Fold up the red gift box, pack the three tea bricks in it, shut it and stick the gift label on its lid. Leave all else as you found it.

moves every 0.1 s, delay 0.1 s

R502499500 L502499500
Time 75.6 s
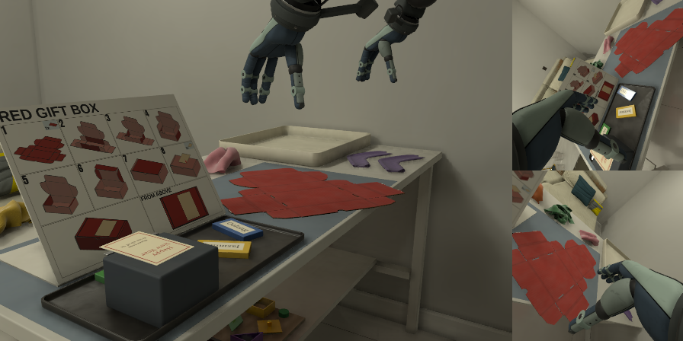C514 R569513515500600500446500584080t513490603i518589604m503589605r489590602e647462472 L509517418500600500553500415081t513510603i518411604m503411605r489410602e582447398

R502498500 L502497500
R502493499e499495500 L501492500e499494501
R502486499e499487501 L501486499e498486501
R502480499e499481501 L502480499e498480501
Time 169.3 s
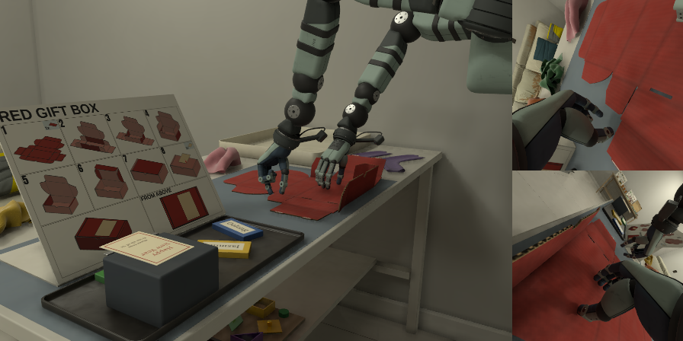C514 R554586555493600504434498425048t512509604i518570605m503570605r490569602e609481591 L514581520506596472573477435013t513479604i513443605m506464563r492466556e539466488

R504517501t500507500i500497500m500498500 L504511507
R504517502500500499500t502519498i500491499m500496499 L504506509
R504517503t503528495i500486498m500493498 L504503509
Rt503528496i500487499 L505502508
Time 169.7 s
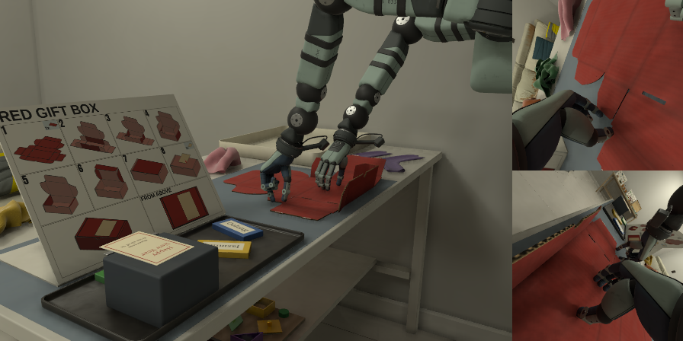C514 R554586555492600505434498425048t512507604i517569605m503567605r490568602e608481590 L515585522505596472573477436012t513479604i513444605m506464563r492466556e540471491

Rt502525497i500488499m500497500 L505502507i500498501
Rt502514499i500491500m500500501 Li500497501
Rt501498501i500497501m500502501 L505501506
Rt500491502i500500501m500503500 Li500495501
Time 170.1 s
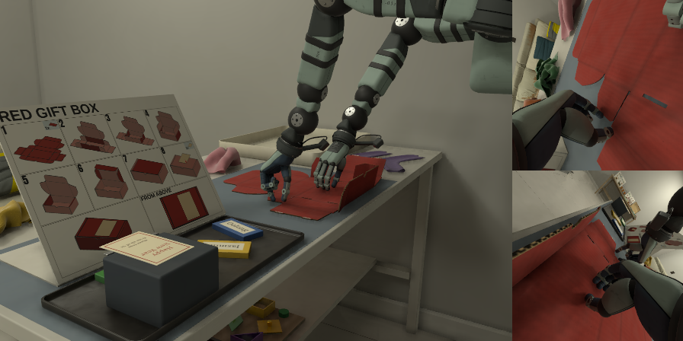C514 R553586554491600503435496425021t513529602i517563604m503562604r490568602e608482590 L515585523505596471574477437011t513479604i513446605m506464563r492466556e541471492

Rt500488502i501501501m500503500 L505502505502501498500
Rt500487502i501502501 L504502504510501492500i500495501
Rt500486503i501503501m500502501 L503502501520501485500i500494501
L501503498528501480500i500494502
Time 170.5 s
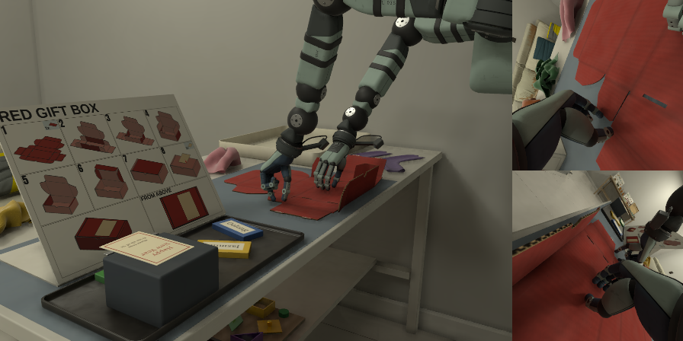C514 R553586554490599502434495425024t513527601i517562604m503565604r490568602e609483591 L516585524508597476573478435012t513478604i513445605m506464563r492466556e539471489

Rt499486503 L500504498531501479500e473527435
Ri500505501 L501504499529501480500
L502504500525501483500i500493501
Rm500502500 L503501501515501490500
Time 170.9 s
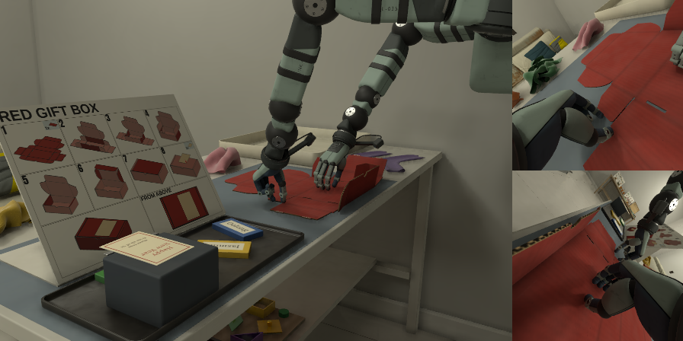C514 R553586554491600503434496425024t513526602i517561604m503565605r490568602e609482591 L515586523534592516568487428011t513478604i513446605m506464563r492466556e528479464

Ri500506502 L504498503506501496500i500492501
Rt499486503 L505493506
L506489506
L505491506i501495501
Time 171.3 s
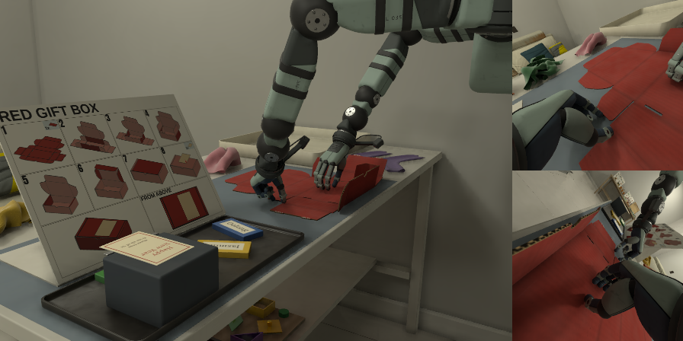C514 R553586554491600503434496425025t513526602i517561604m503567605r490568602e609482591 L515585522542586528567491426013t513478604i512442606m506464563r492466556e527483458

hold
Li502497500
L503499505501501499500i502498500
Li502499500
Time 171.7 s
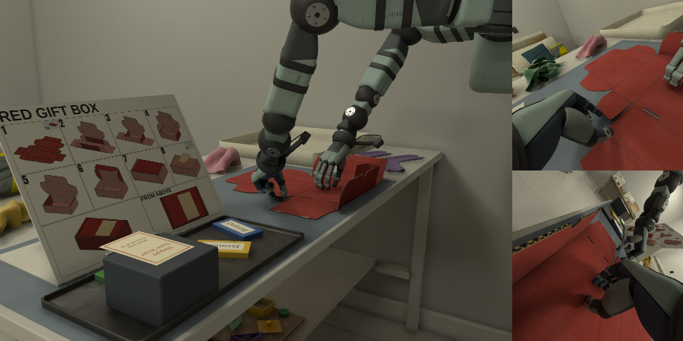C514 R553586554491600503434496425026t513525602i517560604m503567605r490568602e609482591 L515583522542586528567491427014t513478604i512440606m506464563r492466556e527482457

hold
L504498505i501499501
L505493506i501500501
L507487508
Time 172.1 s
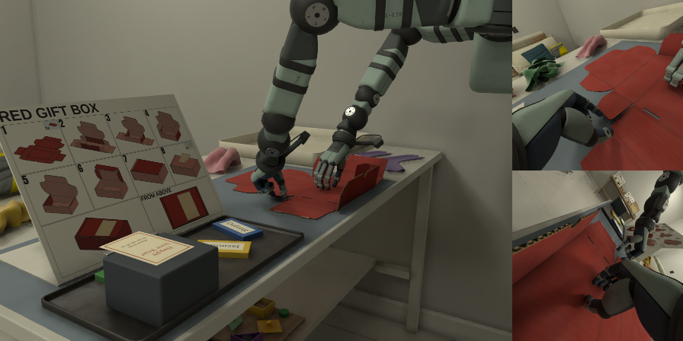C514 R553586554491600503434496425026t513525602i517560604m503567605r490568602e609482591 L515583522542586528567491427014t513479604i512441606m506464563r492466556e527482457

L509485511
L511485514i502500500
L514488517
L516492520498500500500
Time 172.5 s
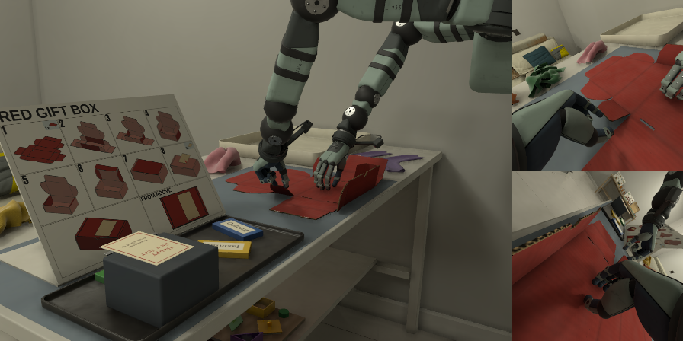C514 R553586554491600503434496425026t513525602i517560604m503567605r490568602e609482591 L516577525542586529568492427013t513479604i512443606m506464563r492466556e527477457

L520500525490493508500
L523507529482488517500i500496501
L526512528480492516500i499491503
R507516505 L525518523483498510500i498487505
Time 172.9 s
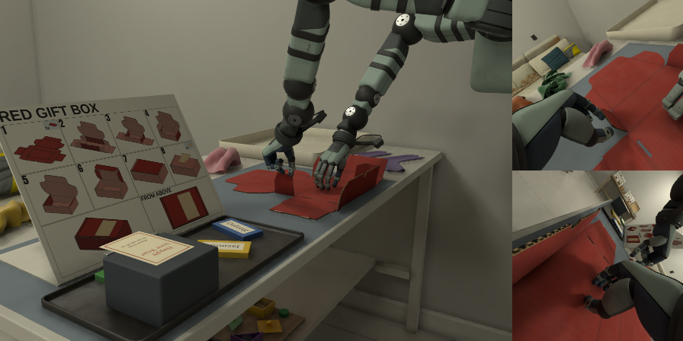C514 R553586554491599504434496425026t513525602i517560604m503567605r490568602e609482591 L521572536523595521578496437008t513479604i515453601m506464563r492466556e530468469

L519524514489500505500i498483505
L511525509i498486504
L506514511499500500500i498494501
L507513509
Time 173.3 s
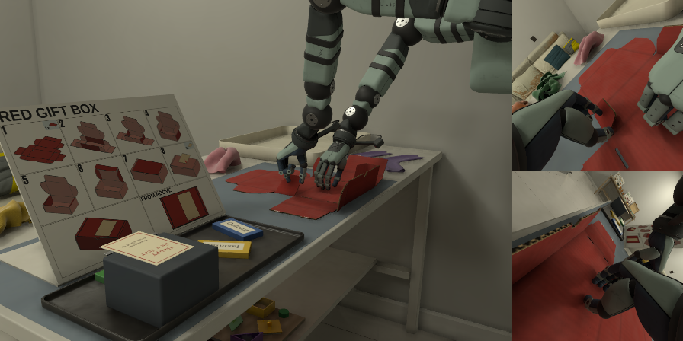C514 R553586555491600503434496425027t513525602i517561604m503567605r490568602e609482591 L528580543516598510578493438015t513478604i513438607m506464563r492466556e537470485

L505512508i499500499
L503511506i500502499
L502507503i500503499
Li500503499
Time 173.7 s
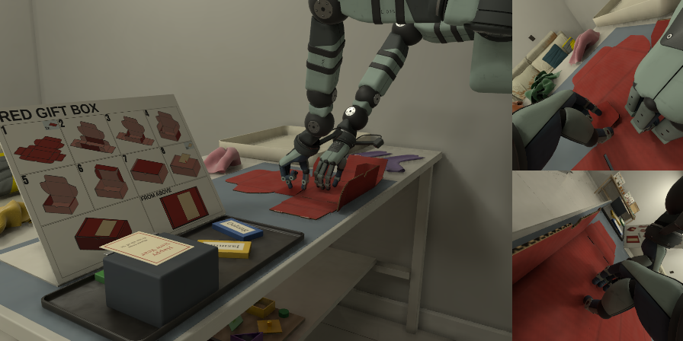C514 R553586554491600503434496425027t513524602i517561604m503567605r490568602e609482591 L529584545516598510579493438015t513479604i512439606m506464563r492466556e538475489

Li501504499
L501502500
L499495496i501505500
L496486491i501505500
L492482487
